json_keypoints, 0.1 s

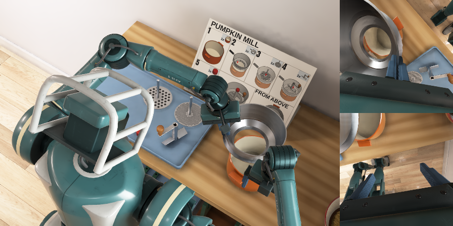R 288 -382 226, 0 0 -100, 0 -100 0, 110. L 406 -188 238, 14 -24 -96, -48 83 -28, 3. Base. Camera -339 -432 1393, 50 30 -82, 56 -83 3
{"right": {"points": [288.3, -381.5, 346.0, 288.2, -316.6, 225.9, 288.2, -446.6, 226.0]}, "left": {"points": [388.8, -158.2, 353.2, 400.1, -178.1, 234.9, 411.0, -197.0, 241.3]}, "base": [0.0, 0.0, 0.000]}

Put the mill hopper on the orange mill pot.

{"right": {"points": [288.0, -381.4, 346.1, 288.0, -316.4, 226.1, 288.1, -446.4, 226.1]}, "left": {"points": [382.3, -188.9, 336.1, 396.8, -209.5, 218.4, 407.8, -225.1, 224.2]}, "base": [0.2, 0.0, 0.000]}
